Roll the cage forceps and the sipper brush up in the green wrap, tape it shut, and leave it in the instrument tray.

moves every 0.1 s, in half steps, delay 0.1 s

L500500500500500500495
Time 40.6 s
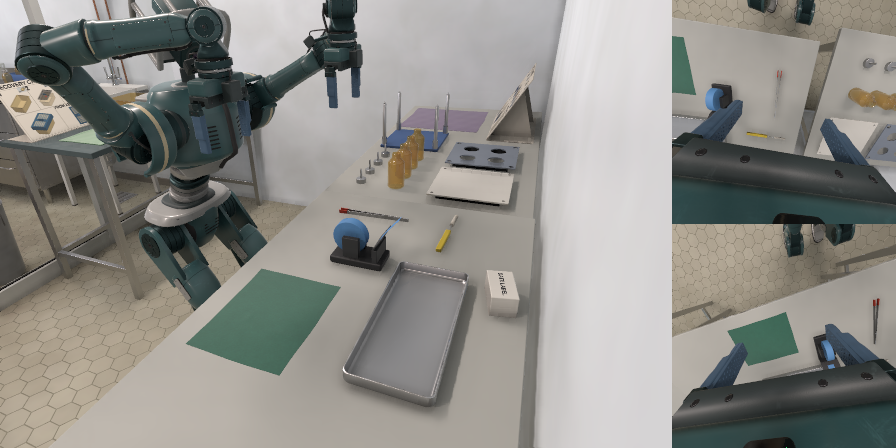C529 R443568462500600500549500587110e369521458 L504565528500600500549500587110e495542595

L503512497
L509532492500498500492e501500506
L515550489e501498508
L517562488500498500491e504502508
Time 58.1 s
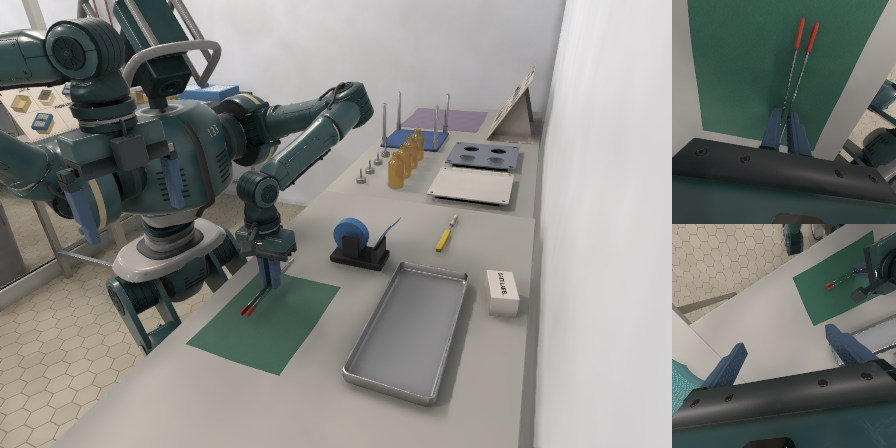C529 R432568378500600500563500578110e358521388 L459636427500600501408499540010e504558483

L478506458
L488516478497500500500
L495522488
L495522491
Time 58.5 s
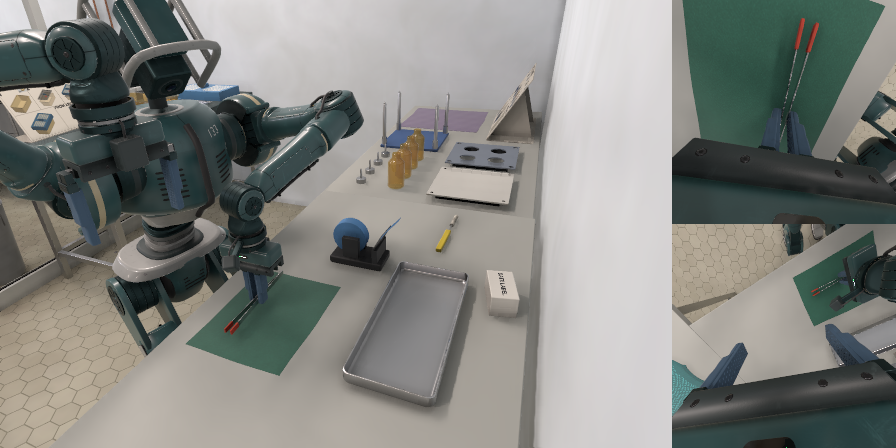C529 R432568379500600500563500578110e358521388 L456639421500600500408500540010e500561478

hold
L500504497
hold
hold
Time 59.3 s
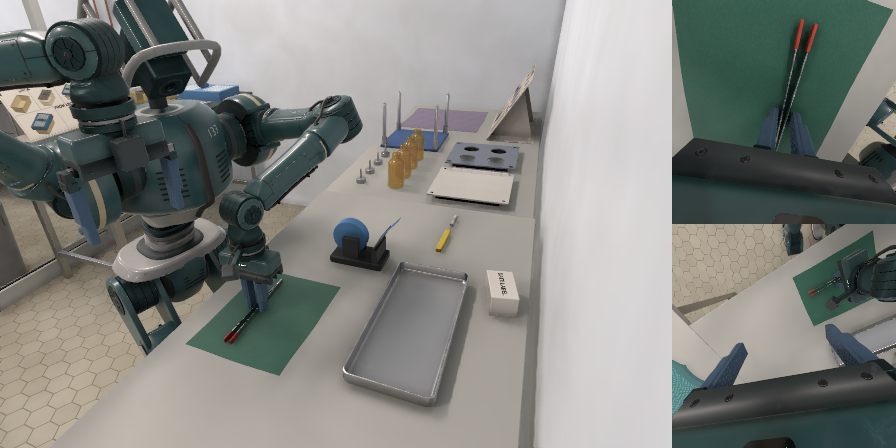C529 R432568378500600500563500578110e358521388 L456641420500600500408500540025e500562477

hold
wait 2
L500482500
L500462500
L500450500
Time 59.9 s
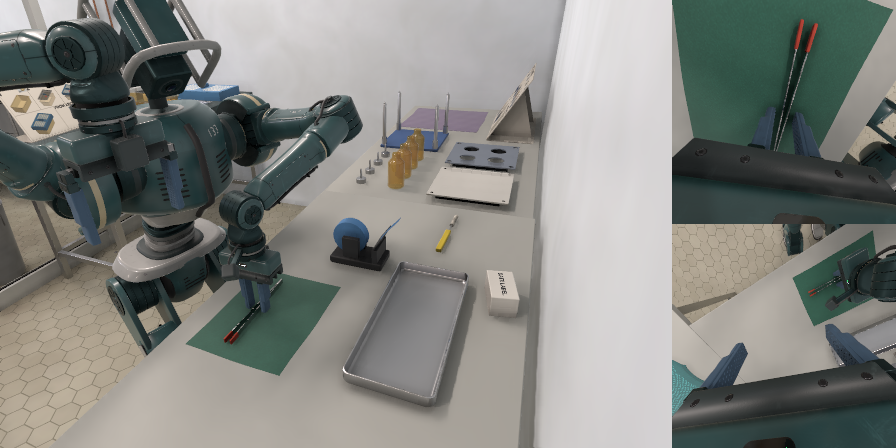C529 R432568378500600500563500578110e358521388 L456638420500600500408500540025e500560478

L501450501500500500503
L521450511
L541450525
L552450531
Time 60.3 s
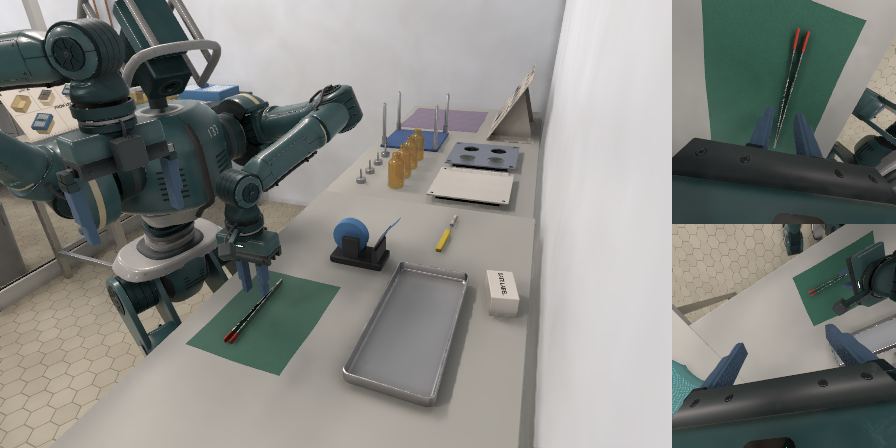C529 R431568378500600500563500578110e358521388 L458628422500600500408500540028e503555483

L555448531500500500504
L557448530
L558448528
L558450531e517478555
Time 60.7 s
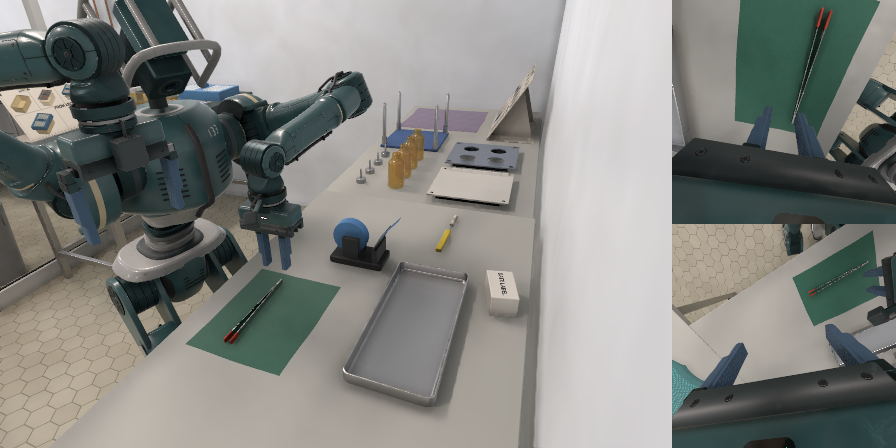C529 R432568378500600500563500578110e358521388 L470617428500600499408500540032e508551495

L559452533503502500504
L570460542
L583470549500502500500
L589476554500504500500
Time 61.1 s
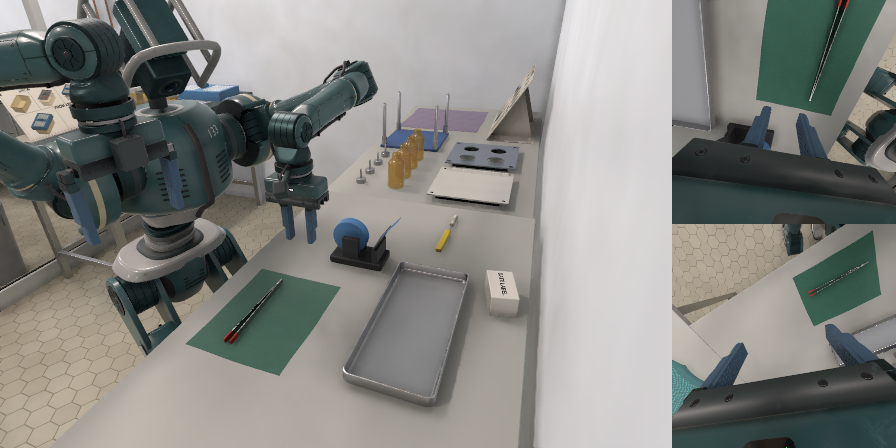C529 R431568378500600500563500578110e358521388 L483608436500600500409500541036e512549508

L591476553
L591478550501504499500
L591480550501504499504e508504566
L592480551
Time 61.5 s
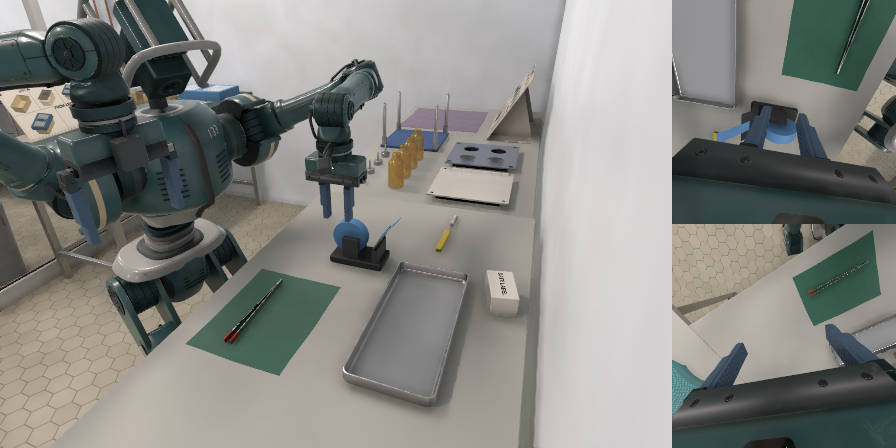C529 R432568378500600500563500578110e358521388 L502603447500600500410500544036e516551523

L594482553500502500500
L592496551
L592510551
L590516551
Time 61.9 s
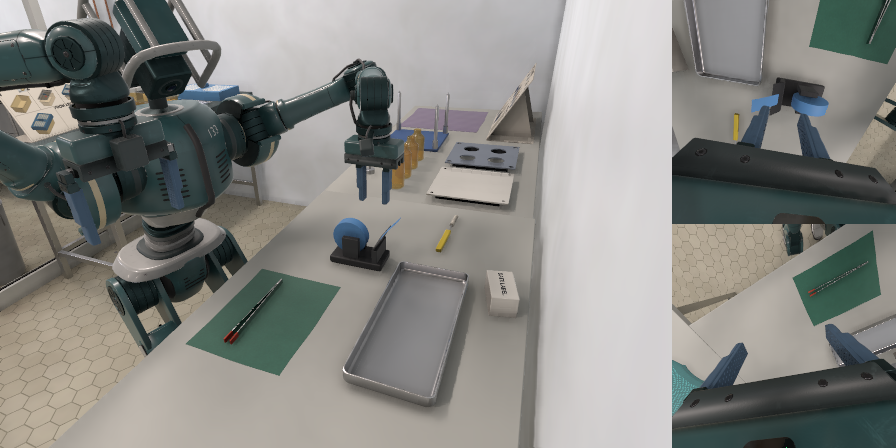C529 R432568378500600500563500578110e358521388 L524601459499600500411499545040e517555534

L592518554
L591516553e498514531
L591518553e499512525
L590514551e501512518
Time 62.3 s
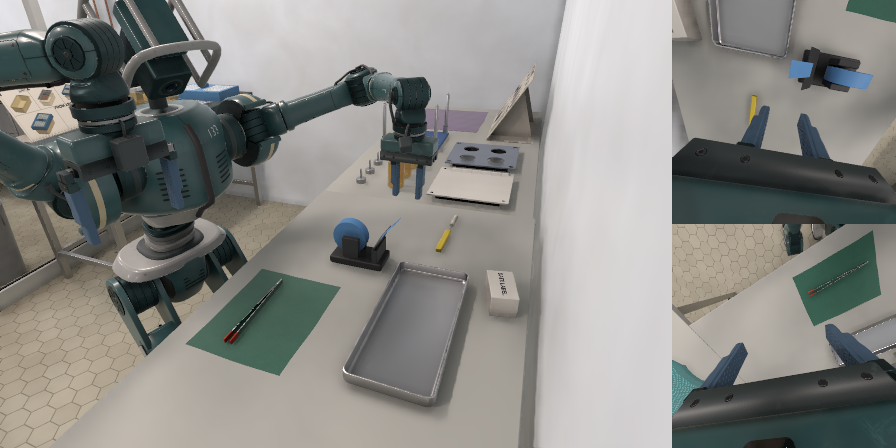C529 R432568378500600500563500578110e358522388 L543605470499600500411499545040e517558540

L587518551e502514511
L569538540
L548560529
L533572521
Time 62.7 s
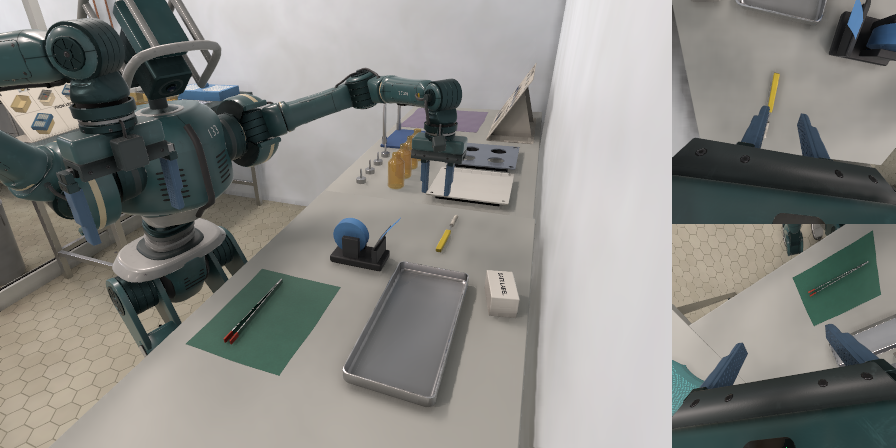C529 R432568378500600500563500578110e358522388 L556611478499600500411499545040e518563542

L532574520
L532574520
L530570518
L518544511
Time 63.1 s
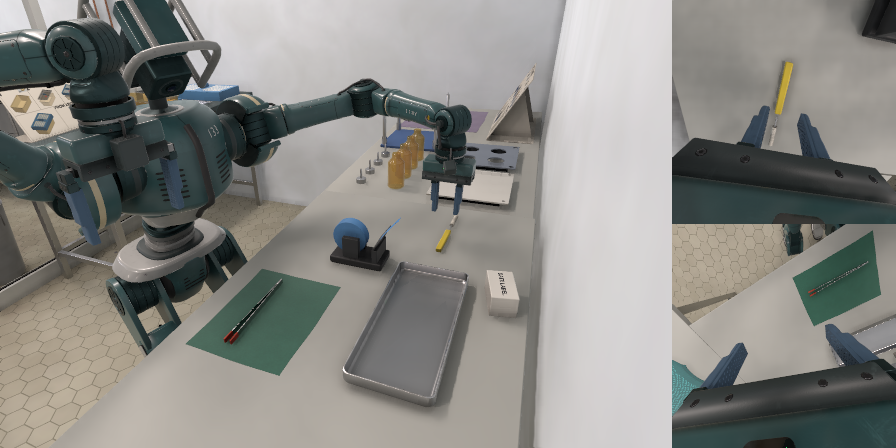C529 R432568378500600500563500578110e358522388 L563626482499600500411499545040e519569543

hold
hold
hold
L501500499
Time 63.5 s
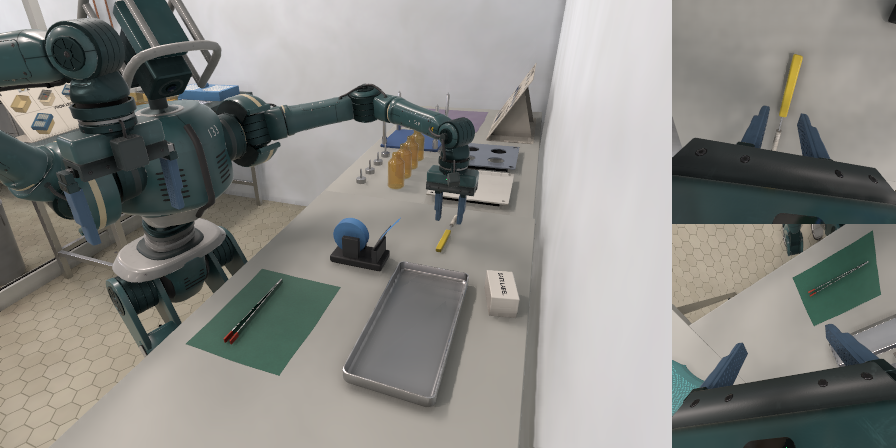C529 R432568378500600500563500578110e358522388 L564630483500600500411500545040e519570543

hold
L500508500500502500497
L499518501
L497532503500500500497
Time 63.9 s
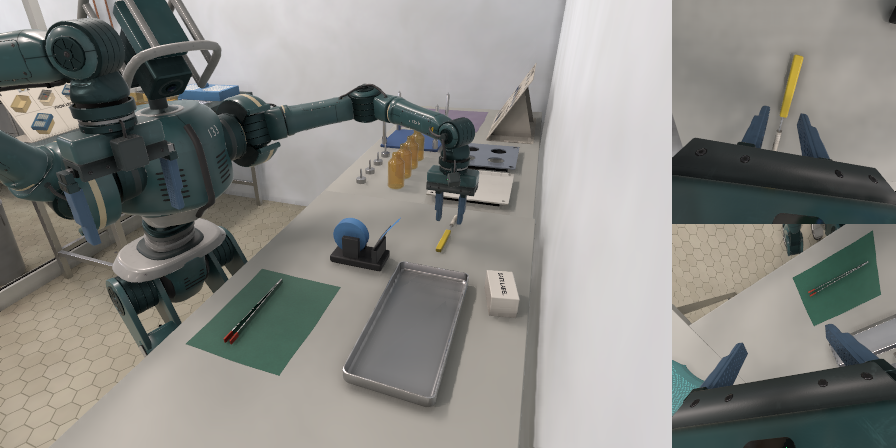C529 R432568378500600500563500578110e358522388 L564631483500600500411500546037e519570543

L496540501
L496542501
L499538501
L500526503
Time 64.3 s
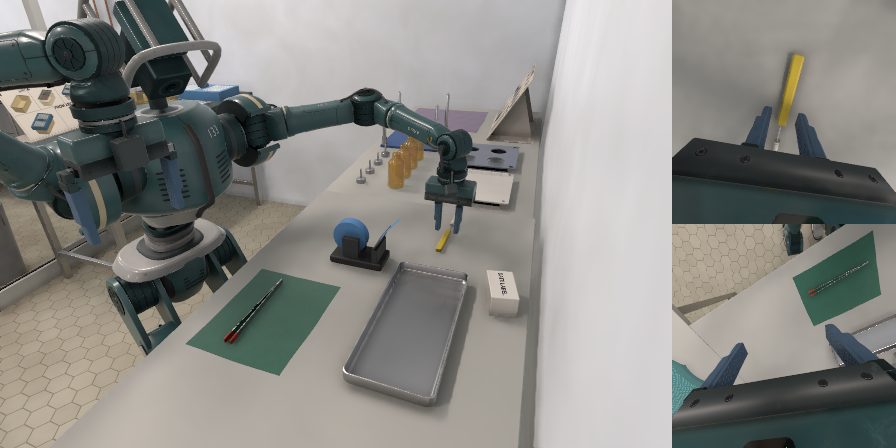C529 R432568378500600500563500578110e358522388 L564640483500600500411500545034e519573543

hold
L499502501500500500503
hold
L500500500500500500496
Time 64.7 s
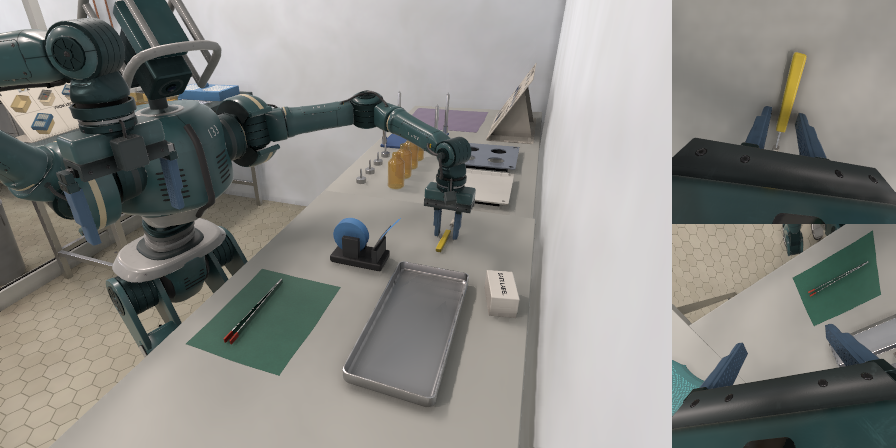C529 R432568378500600500563500578110e358522388 L564641484500600500411500545037e519574543

hold
hold
hold
hold
L500500500500500500492
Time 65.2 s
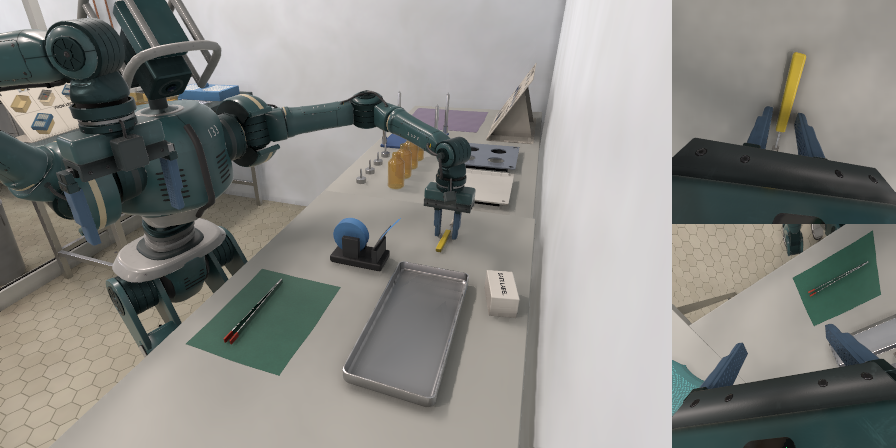C529 R432568378500600500563500578110e358522388 L564641484500600500411500545032e519574543

hold
L500500500500500500492
hold
L500500500500500500493
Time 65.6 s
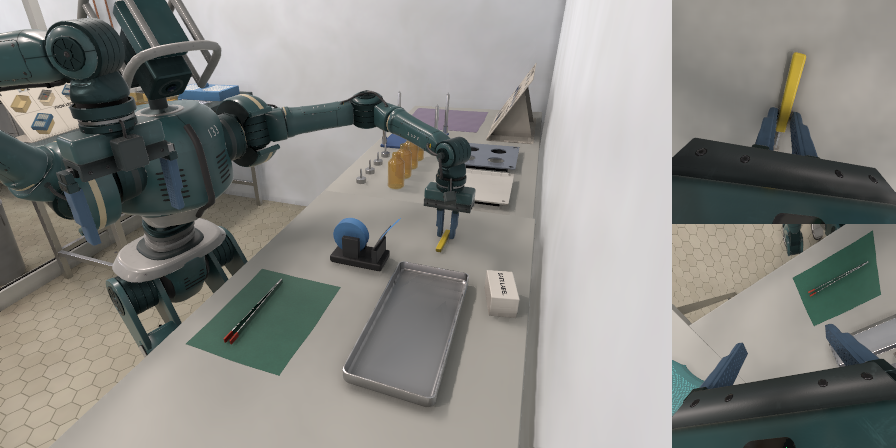C529 R432568378500600500563500578110e358522388 L564641484500600500411500545016e519574543

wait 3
L500500500500500500494
hold
hold
L496486501
L490470504e495482513
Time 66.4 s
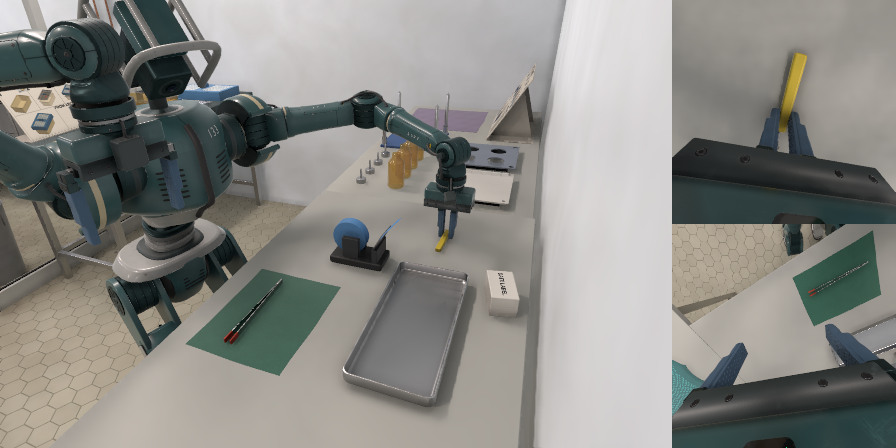C529 R432568378500600500563500578110e358522388 L563640484500600500411500545013e519574544

L488460505
L484464509
L462476518
L436488528
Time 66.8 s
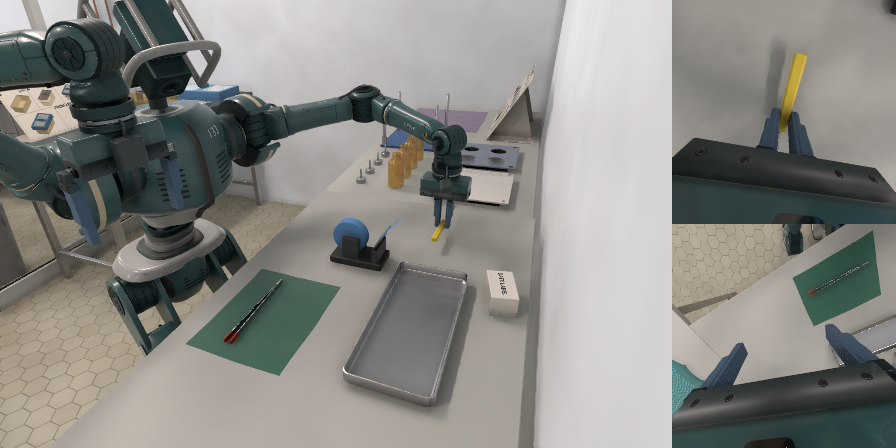C529 R432568378500600500563500578110e358522388 L557633487500600500411500545013e517570548

L419492533
L416492533
L418490534
L419490533
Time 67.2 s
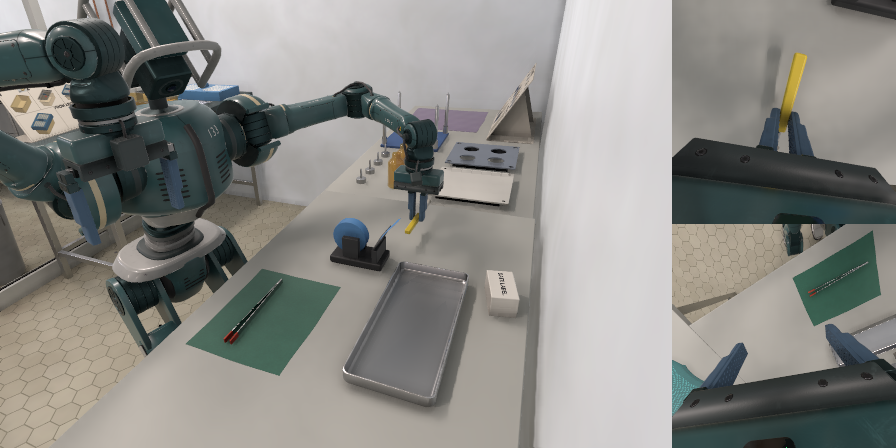C529 R432568378500600500563500578110e358522388 L542631493500600500411500545013e512571562

L419490533
L422490533
L421492532
L418492529
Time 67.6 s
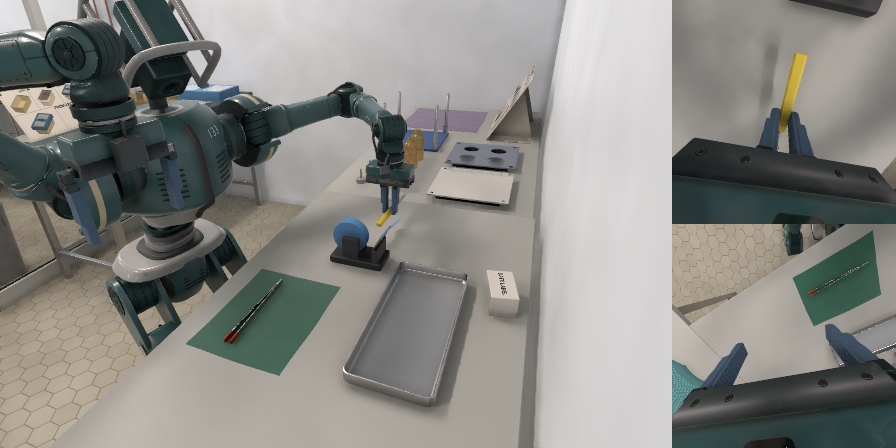C529 R432568378500600500563500578110e358522388 L526629499500600500411500545013e506574573

L421494515501496501500
L426494499501494501500
L425494489501494501500
L426496484500494500500e506486492
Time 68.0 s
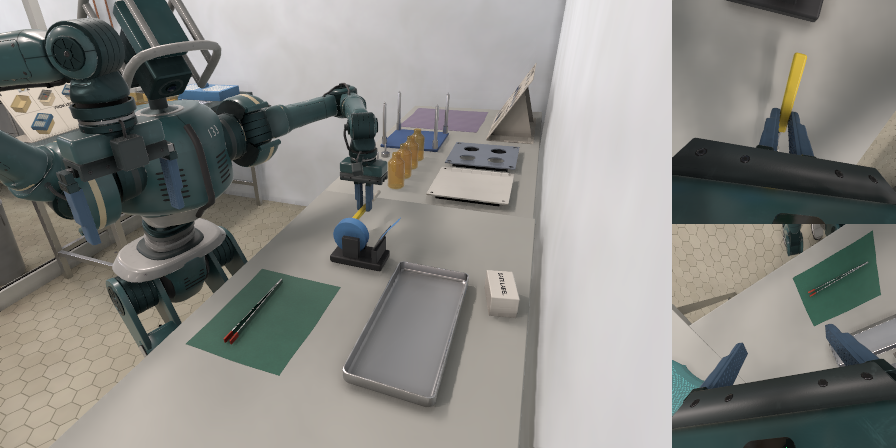C529 R432568378500600500563500578110e358522388 L510628500500600500409500542013e504575575

L431498466
L437498446499498501500
L441500435
L444500432
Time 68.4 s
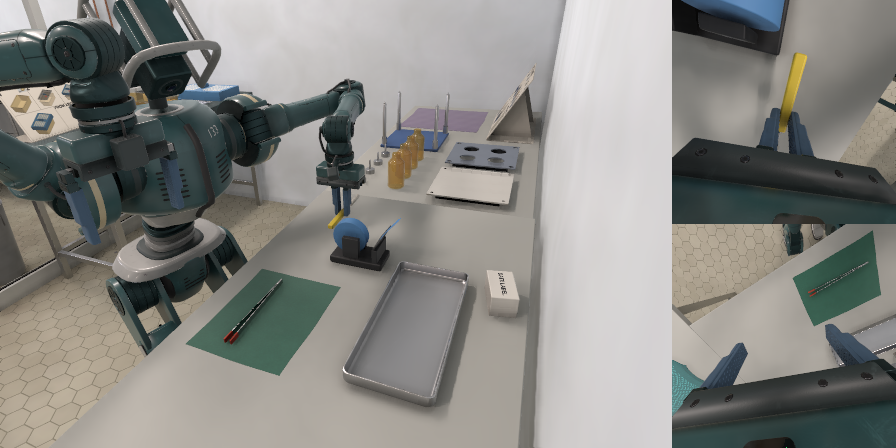C529 R432568378500600500563500578110e358521388 L495628489500600500409500540013e510569565

L450500430
L456502424e532468398
L460504420
L461504422
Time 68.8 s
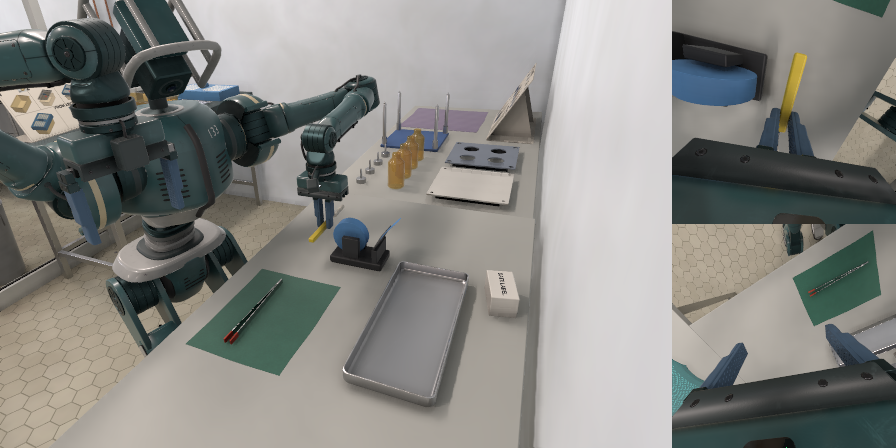C529 R432568378500600500563500578110e358522388 L486628473500600500409500541013e517563544

L460504426
L461502427
L460502426
L458500422e489486402
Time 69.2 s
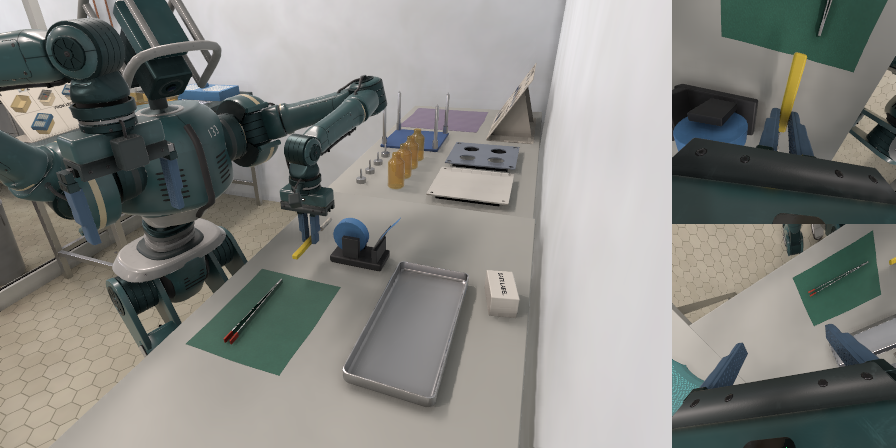C529 R432568378500600500563500578110e358522388 L478629458500600500409500540013e519561523

L457500420
L460502420
L465506423
L470510425
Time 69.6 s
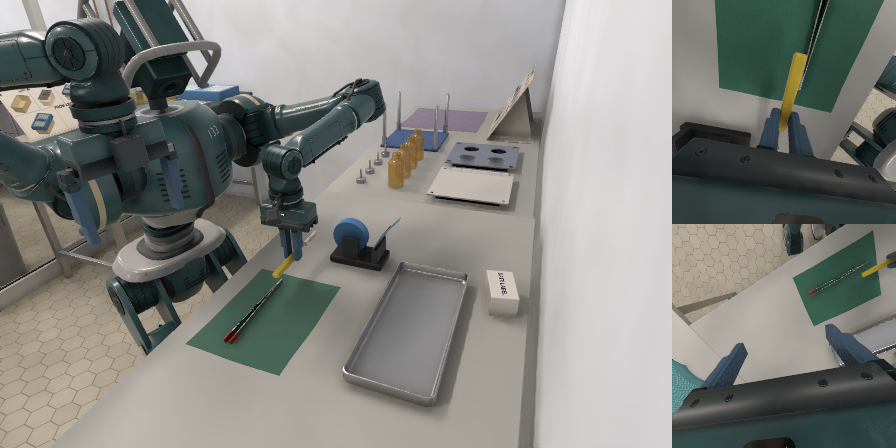C529 R432568378500600500563500578110e358522388 L470629444500600500409500540013e515560503

L471510424
L471510424
L472512428
L472514428
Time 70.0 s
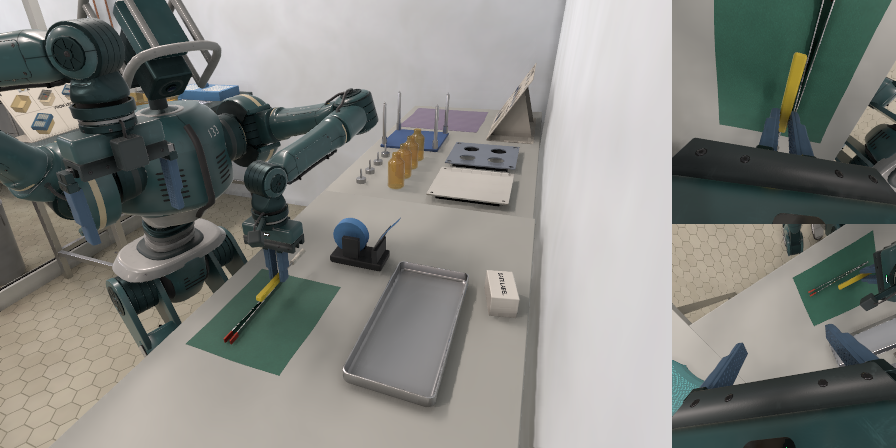C529 R432568378500600500563500578110e358522388 L464632426500600500409500541013e508563488

L474514427
L477512429
L484512452
L493514477
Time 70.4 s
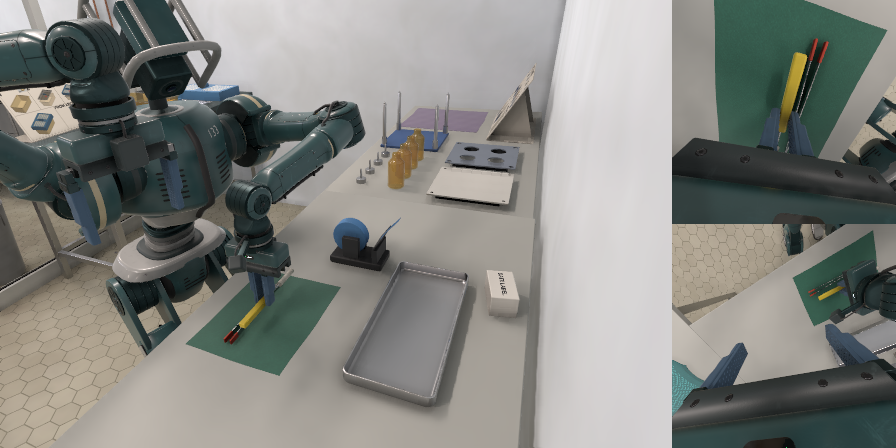C529 R432568378500600500563500578110e358522388 L460634414500600500409500541013e501566476

L496516490
L498514491
L497510494
hold
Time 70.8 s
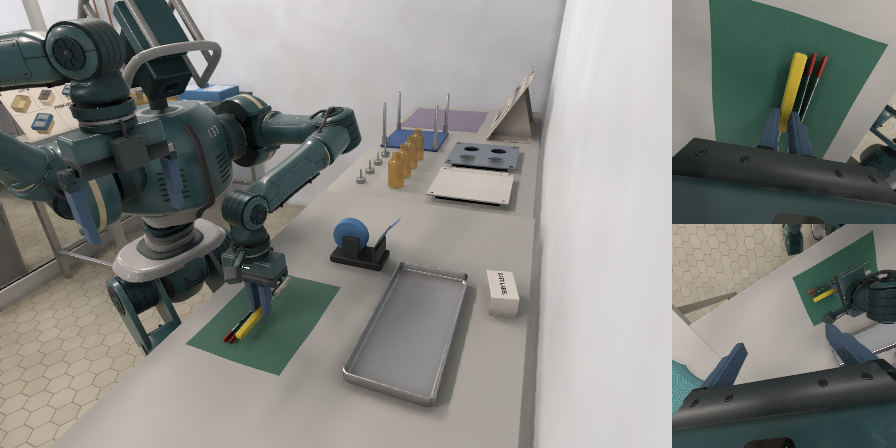C529 R432568378500600500563500578110e358522388 L459637412500600500409500541013e499568475

hold
hold
L504504502
L506508503
L506510503
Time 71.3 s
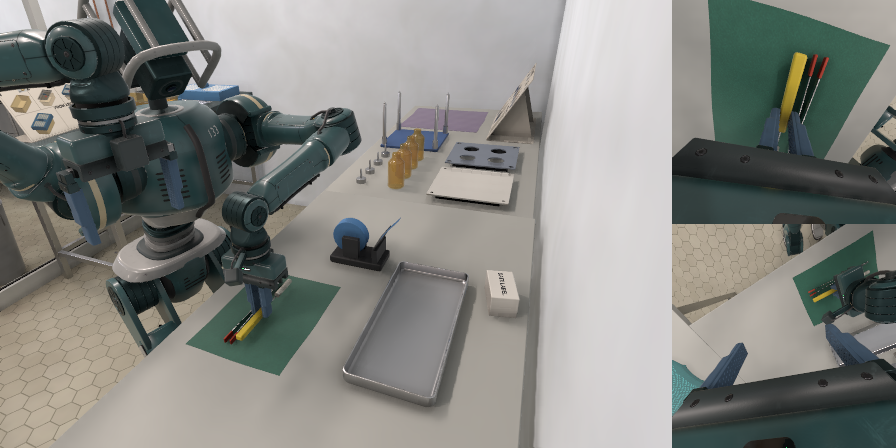C529 R432568378500600500563500578110e358522388 L460638413500600500409500541013e500568475

L501508501
L500510500
L500510500500500500515
hold
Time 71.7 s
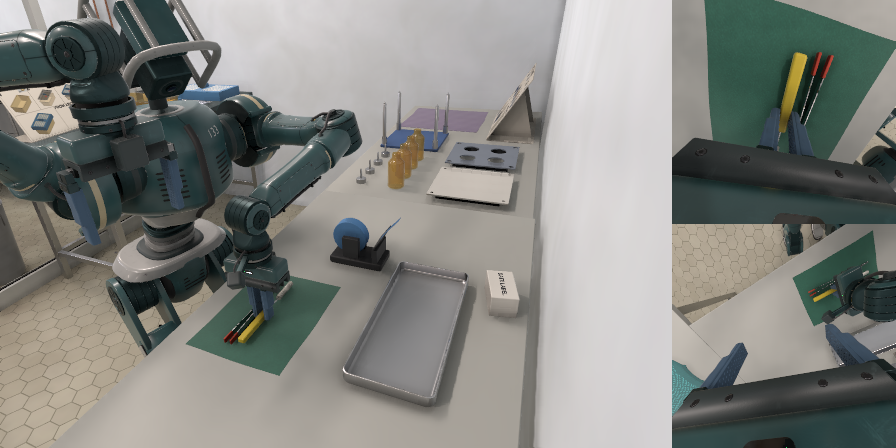C529 R432568378500600500563500578110e358522388 L460640413500600500409500541018e500569475

hold
L500500500500500500492
hold
hold
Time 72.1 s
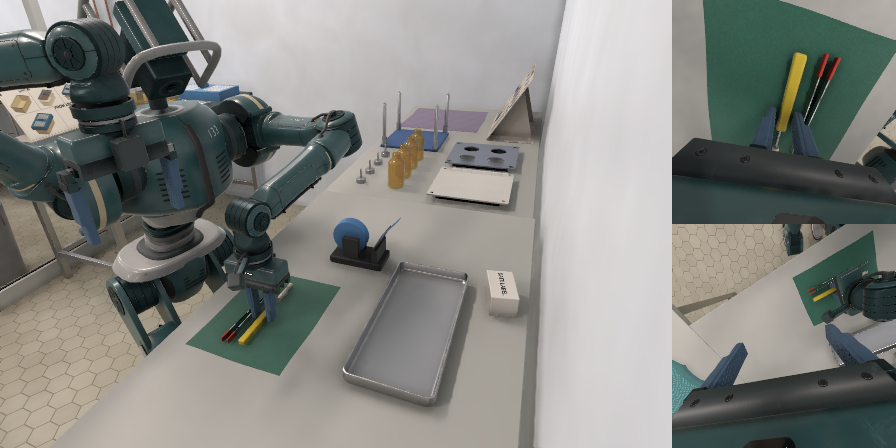C529 R432568378500600500563500578110e358522388 L460640413500600500409500541019e500569475

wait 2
L500488500
L500474500
L501466499e497474503
L500466503500500500504
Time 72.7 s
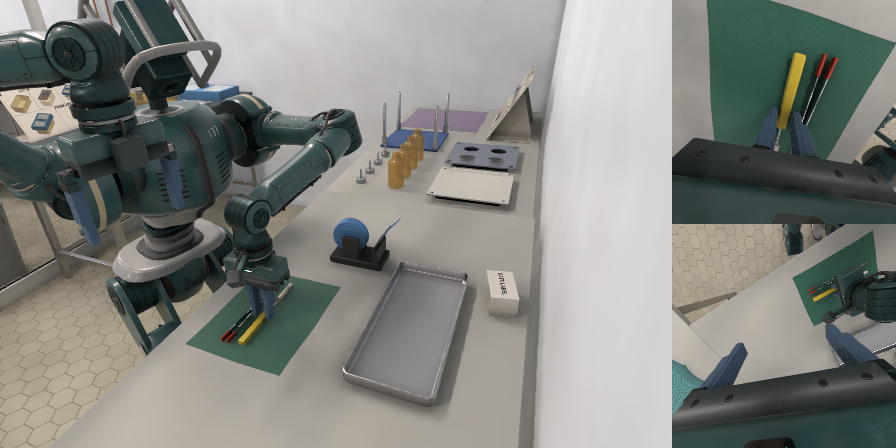C529 R432568378500600500563500578110e358522388 L460636413500600500409500541019e500567476

L496478525
L492490551500500500503
L491498562
L490498560500500500503
